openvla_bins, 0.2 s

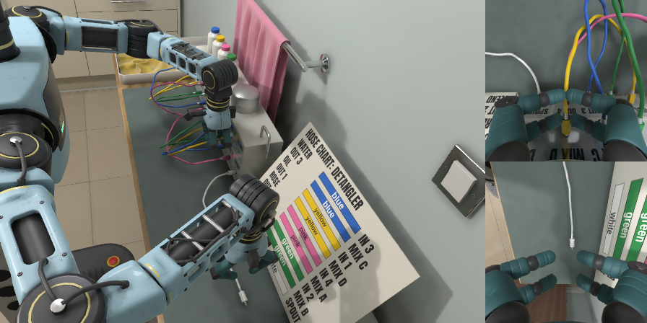R -7 219 752, -10 71 69, 94 -17 31, 24, tips 19 -20 109, 19 20 109, -19 20 109, -19 -20 109. L -77 -49 1034, -10 71 70, -29 -69 66, 0, tips 19 6 110, 19 -8 109, -19 -12 108, -19 12 108. Base. Camera 1590, 10 -71 -69

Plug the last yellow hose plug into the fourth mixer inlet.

128 128 128 128 128 128 55 128 128 128 128 128 128 128 128 128 128 128 128 129 127 128 128 128 128 0 128 128 128 128 128 128 128 128 128 128 128 128 128 128 128
